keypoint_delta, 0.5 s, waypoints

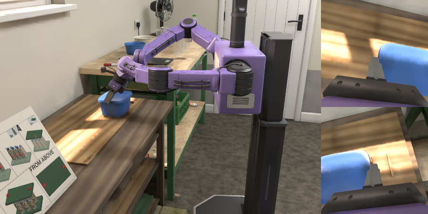R -209 556 1774, -51 85 13, 26 0 97, 0. L -262 553 1580, -51 85 15, 27 -1 96, 0. Base. Camera 1411, 0 35 94, 100 1 0

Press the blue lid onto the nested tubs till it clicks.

R500507496499500496499501496 L503509504502499508499500500 B500500500
